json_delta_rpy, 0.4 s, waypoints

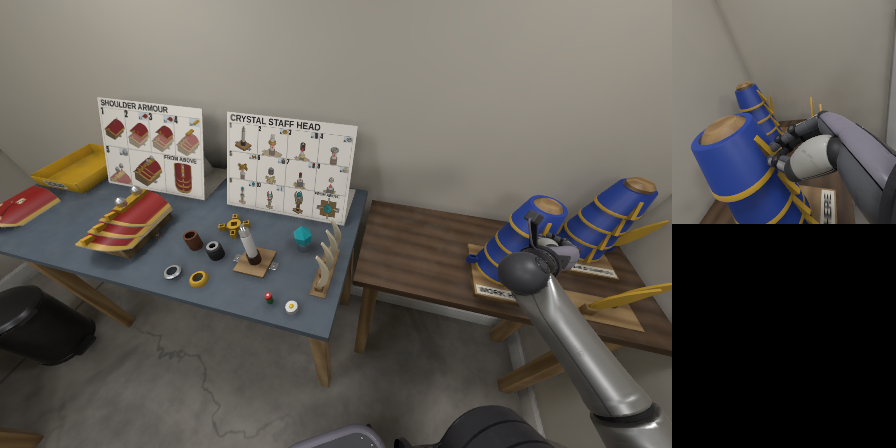R 354 -555 212, 76 -51 -39, -56 -83 -1, 1, tips 13 31 104, 20 45 105, 6 45 105, -8 36 47. Base. Head -15 46. Camera 127 -23 627, 67 -18 -72, -26 -97 0

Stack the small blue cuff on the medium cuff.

{"arm": {"position": {"x": -0.1, "y": -0.1, "z": -8.3}, "rotation": {"roll": -0.2, "pitch": 0.1, "yaw": 0.0}, "grip": 0.00, "thumb": {"thumb_x": 6.0, "thumb_y": 36.1, "thumb_z": -23.0}, "index": {"index_x": -5.9, "index_y": -22.1, "index_z": -13.0}, "middle": {"middle_x": -2.6, "middle_y": -18.8, "middle_z": -12.4}, "ring": {"ring_x": 0.0, "ring_y": -0.4, "ring_z": 0.0}}}
